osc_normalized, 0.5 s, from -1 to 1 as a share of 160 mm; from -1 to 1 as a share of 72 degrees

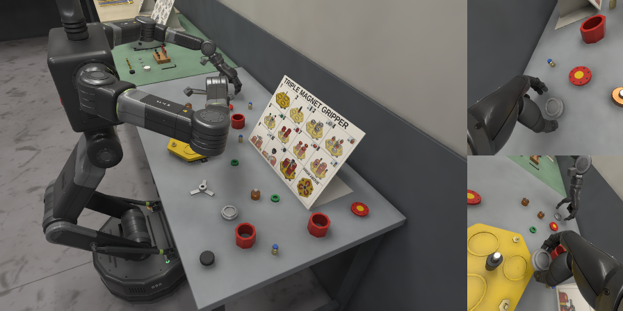R 404 -76 924, 1 0 -100, 39 92 0, 48, tips 16 14 124, 24 78 125, 6 76 125, -10 42 56, -22 42 51. L 583 224 865, 0 0 -100, -71 71 0, 70, tips 15 -4 124, 24 -89 126, 6 -89 125, -10 -41 66, -22 -39 59. Base. Camera 59 -1040 1597, 30 70 -65, 92 -40 0

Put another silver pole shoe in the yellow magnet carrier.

[-0.194, -0.041, -0.243, 0.003, 0.001, 0.081, 0.31, 0.000, 0.000, 0.000, 0.000, 0.000, 0.000, 0.000, 0.000, 0.000, 0.000, 0.000, 0.000, 0.000, 0.000, 0.000, 0.000, 0.000, 0.000, 0.000, 0.000, 0.000, -0.47, 0.000, 0.000, 0.000, 0.000, 0.000, 0.000, 0.000, 0.000, 0.000, 0.000, 0.000, 0.000, 0.000, 0.000, 0.000, 0.000, 0.000, 0.000]
